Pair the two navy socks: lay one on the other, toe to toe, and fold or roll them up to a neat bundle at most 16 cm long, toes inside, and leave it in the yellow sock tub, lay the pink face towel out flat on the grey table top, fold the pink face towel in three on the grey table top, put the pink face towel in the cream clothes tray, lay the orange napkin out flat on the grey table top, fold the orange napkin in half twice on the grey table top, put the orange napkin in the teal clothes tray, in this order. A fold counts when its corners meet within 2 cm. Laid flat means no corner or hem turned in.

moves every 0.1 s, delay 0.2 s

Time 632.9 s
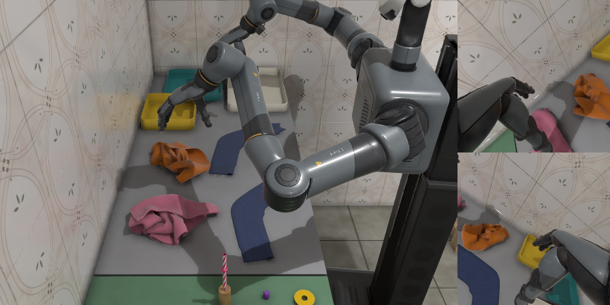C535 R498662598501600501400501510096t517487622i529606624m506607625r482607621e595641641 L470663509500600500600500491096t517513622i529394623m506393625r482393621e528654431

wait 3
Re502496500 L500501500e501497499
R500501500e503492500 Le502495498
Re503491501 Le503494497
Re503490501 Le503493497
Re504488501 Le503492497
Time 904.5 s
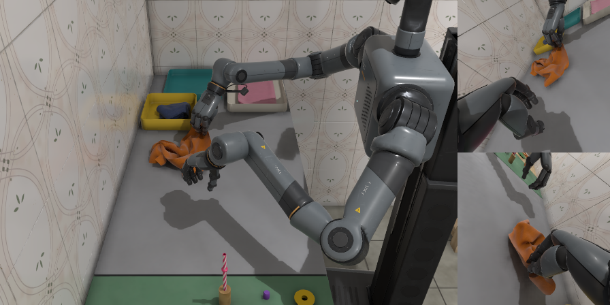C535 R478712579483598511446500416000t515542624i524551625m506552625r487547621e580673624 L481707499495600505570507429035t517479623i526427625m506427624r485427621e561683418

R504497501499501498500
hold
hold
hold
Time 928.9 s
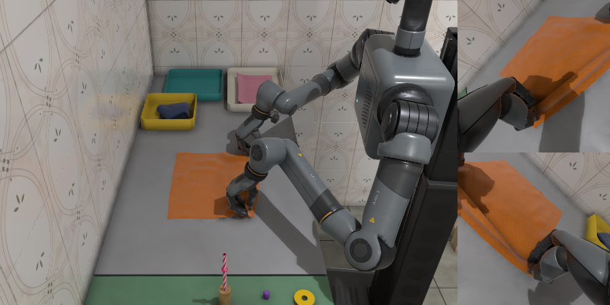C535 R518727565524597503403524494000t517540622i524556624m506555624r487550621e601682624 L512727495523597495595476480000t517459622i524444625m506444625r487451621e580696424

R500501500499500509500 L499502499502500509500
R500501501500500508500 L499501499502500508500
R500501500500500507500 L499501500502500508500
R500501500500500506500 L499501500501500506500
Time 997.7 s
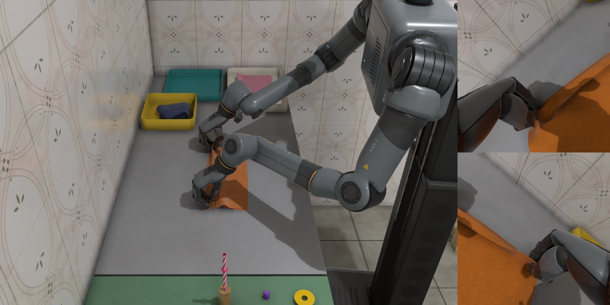C535 R484727572509600501400509501000t517541622i524557625m506556624r487551621e585659610 L484728505509600500600491499000t516457621i524445624m506446623r487450621e575672449

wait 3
R500501500
R500502500 L500502500
R500502500
R500502500 L501503499
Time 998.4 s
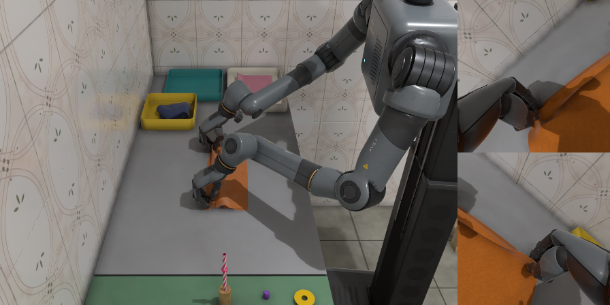C535 R484728572509600501400509501000t517541622i524557625m506556624r487551621e585659610 L484728505509600500600491499000t516457621i524445624m506446623r487450621e575672449

R500503500
L500502500
hold
hold
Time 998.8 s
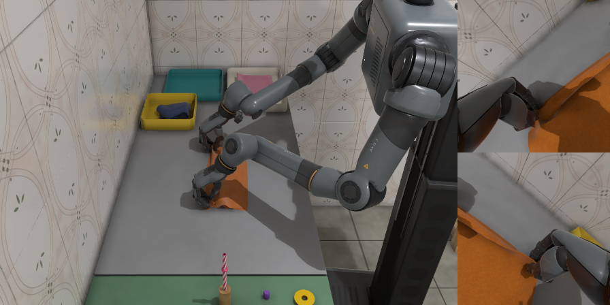C535 R484728572509600501400509501000t517541622i524557625m506556624r487551621e585659609 L484728505508600500600492499000t516457621i524445624m506446623r487450621e575672449

R500502500 L499502500
R498502500 L497503500
R496503500 L496503500
R494503500 L495502500
R494503500 L494503500
R494503500 L494503500
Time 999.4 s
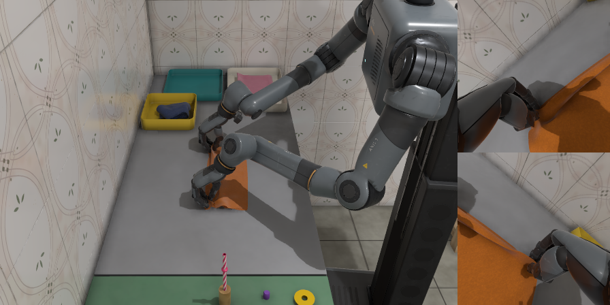C535 R483728572509600501400509501000t517541622i524556625m506556624r487551621e583659609 L483728505508600500600492499000t516457621i524445624m506446623r487450621e574672450

R496503500 L495503500
hold
hold
hold
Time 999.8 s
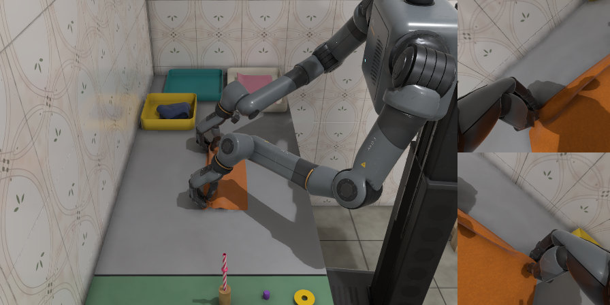C535 R481728572509600501400509501000t517541622i524556625m506556624r487551621e582659608 L481728505508600500600492499000t516457621i524445624m506446623r487450621e573671450

R498503500t503522490i499485494m500493497r500501500 Lt503481491i499513495m500505498r500499500
R497503500t501508496i500494497m500500498r499506500 L497502499t502493497i500504498m500498500r499493500
R496502500t500493501i500505500m500507500r499510500 L496502499t501508501i501493500m500491501r499490500
R495502500t499488501i501509500m500509500r499513500 L495502500t500514502i501490500m500489501r499486500
R495502500t499486502i501510501m500508501r499509500 L496502500t500516502i501489501m500489501
